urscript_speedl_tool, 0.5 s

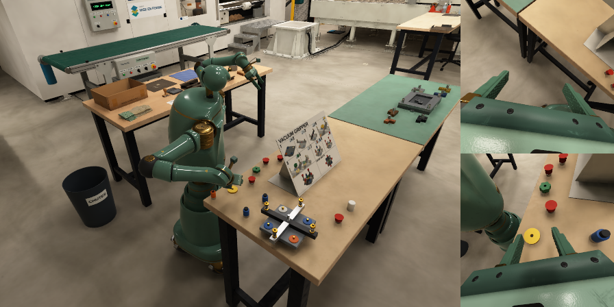R -19 854 1078, 24 68 69, 95 -1 -32, 57. L 168 676 1855, 60 79 -15, -25 0 -97, 110. Base. Camera 953, -2 55 84, 100 5 0

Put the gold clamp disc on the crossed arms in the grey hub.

speedl(in_tool([0.005, -0.038, 0.021, 0.11, 0.02, -0.09]), a=5) # right
rq_move(123) # right
speedl(in_tool([0.000, 0.000, 0.000, 0.00, 0.00, 0.00]), a=5) # left
rq_move(0) # left
set_base([0.000, 0.000, 0.000])
